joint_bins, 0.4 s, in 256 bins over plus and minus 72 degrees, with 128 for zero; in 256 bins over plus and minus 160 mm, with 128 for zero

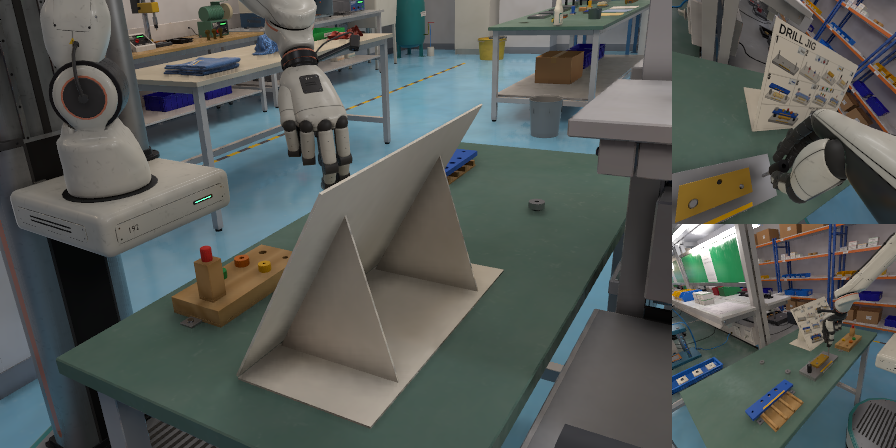R joints -46 0 134 -59 59 100, 418 210 121, -5 7 -100, 77 -64 -8, 14, tips 22 47 176, 34 83 178, 8 83 177, -14 61 79, -31 60 72. Torso joints 505. Base. Camera 1080 -646 465, -57 73 -37, 81 59 -7

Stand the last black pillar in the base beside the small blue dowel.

128 133 129 126 123 135 1 128 128 128 128 128 128 128 128 128 128 128 128 128 128 128 128 128 128 128
